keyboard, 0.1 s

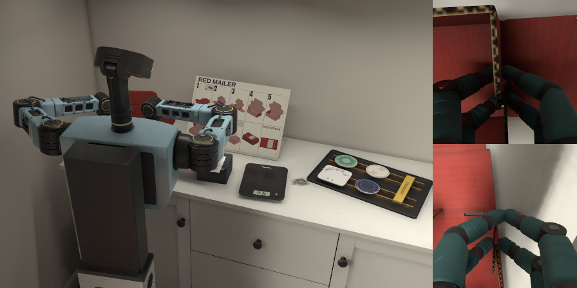R -233 1008 1587, 0 100 0, -14 0 -99, 0, tips 19 -6 130, 19 5 130, -19 -2 128, -19 -21 129. L -441 1037 1689, 0 100 2, -99 0 16, 0, tips 19 1 128, 19 -12 127, -19 -6 130, -19 6 130. Base. Camera 1056, 1 51 86, 100 -1 0

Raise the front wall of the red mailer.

R> r2 w1 z33 thumb 0 -6 0 index 0 7 1 middle 0 3 -1 ring 0 -3 0
